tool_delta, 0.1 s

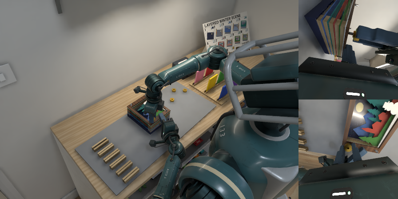R 38 784 699, 1 100 -1, 33 0 95, 22. L 80 800 727, -28 6 96, -1 -100 5, 0. Base. Camera 1694, 2 69 72, 100 -3 0

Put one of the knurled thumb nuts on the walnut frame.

R500500502500500500478 L500494500502500500501
